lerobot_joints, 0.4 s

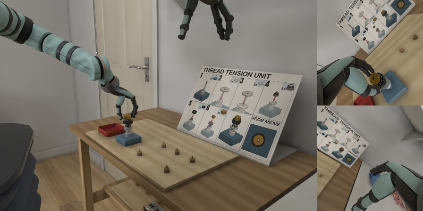R joints 120 32 -99 90 -119 78 -115, 509 38 382, 0 0 -100, 100 0 0, 81, tips 13 -10 103, 18 89 104, 3 89 105. L joints 24 82 -50 112 48 -60 93, 426 418 114, 0 1 -100, -95 -32 0, 36, tips 13 -15 105, 20 -63 105, 5 -63 105. Torso joints 342. Base. Camera 234 -437 367, 33 91 -24, 94 -35 -1
{"right_j1.pos": 119.7, "right_j2.pos": 32.0, "right_j3.pos": -98.6, "right_j4.pos": 90.3, "right_j5.pos": -119.2, "right_j6.pos": 77.7, "right_j7.pos": -114.5, "right_grip.pos": 100, "right_thumb_x.pos": 12.6, "right_thumb_y.pos": -10.3, "right_thumb_z.pos": 103.3, "right_index_x.pos": 17.8, "right_index_y.pos": 89.0, "right_index_z.pos": 104.3, "right_middle_x.pos": 3.4, "right_middle_y.pos": 89.5, "right_middle_z.pos": 105.3, "left_j1.pos": 24.4, "left_j2.pos": 81.8, "left_j3.pos": -50.0, "left_j4.pos": 111.6, "left_j5.pos": 48.1, "left_j6.pos": -60.0, "left_j7.pos": 93.3, "left_grip.pos": 44, "left_thumb_x.pos": 13.0, "left_thumb_y.pos": -15.1, "left_thumb_z.pos": 104.8, "left_index_x.pos": 20.4, "left_index_y.pos": -63.4, "left_index_z.pos": 105.4, "left_middle_x.pos": 4.9, "left_middle_y.pos": -63.1, "left_middle_z.pos": 105.2, "t1.pos": 342.1, "forward.pos": 0.0, "left.pos": 0.0, "turn_left.pos": 0.0}

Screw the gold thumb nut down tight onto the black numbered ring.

{"right_j1.pos": 120.0, "right_j2.pos": 32.0, "right_j3.pos": -98.6, "right_j4.pos": 90.3, "right_j5.pos": -119.1, "right_j6.pos": 77.8, "right_j7.pos": -114.6, "right_grip.pos": 100, "right_thumb_x.pos": 12.6, "right_thumb_y.pos": -10.2, "right_thumb_z.pos": 103.3, "right_index_x.pos": 17.8, "right_index_y.pos": 89.0, "right_index_z.pos": 104.3, "right_middle_x.pos": 3.4, "right_middle_y.pos": 89.4, "right_middle_z.pos": 105.3, "left_j1.pos": 31.0, "left_j2.pos": 67.5, "left_j3.pos": -47.8, "left_j4.pos": 107.3, "left_j5.pos": 68.9, "left_j6.pos": -112.5, "left_j7.pos": 149.0, "left_grip.pos": 44, "left_thumb_x.pos": 13.0, "left_thumb_y.pos": -14.4, "left_thumb_z.pos": 104.9, "left_index_x.pos": 20.4, "left_index_y.pos": -63.4, "left_index_z.pos": 105.4, "left_middle_x.pos": 4.9, "left_middle_y.pos": -63.2, "left_middle_z.pos": 105.2, "t1.pos": 340.7, "forward.pos": 0.2, "left.pos": -0.2, "turn_left.pos": 0.0}
